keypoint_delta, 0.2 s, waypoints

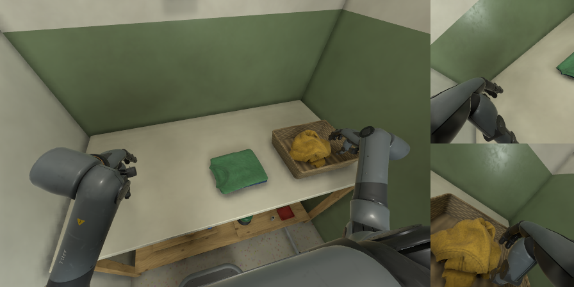R 553 579 499, 0 97 24, 0 -24 97, 55, tips 17 11 124, 27 82 125, 6 83 125, -16 82 121. L -260 438 256, 0 100 0, 25 0 -97, 96, tips 17 13 122, 29 -106 123, 6 -107 125, -18 -107 121. Base. Head -14 49. Camera 1482, 0 75 66, 100 0 0

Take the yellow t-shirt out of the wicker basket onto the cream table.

R506505502500494521500502484t501519498i499490499m500494499r500499500 L500500500 B500500500 E500500
